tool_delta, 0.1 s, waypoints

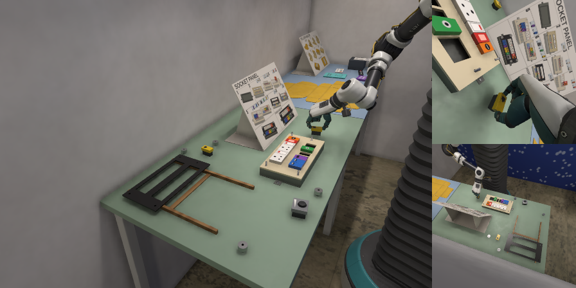R 415 544 1100, 10 94 33, -95 0 30, 24, tips 15 19 124, 14 73 125, 7 43 65, -10 41 57, -21 41 52. Base. Camera 599, -2 48 87, 100 4 0

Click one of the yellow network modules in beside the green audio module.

R507504455499500500486t503530491i505470490m500501498r500500500l500500500 B500500500
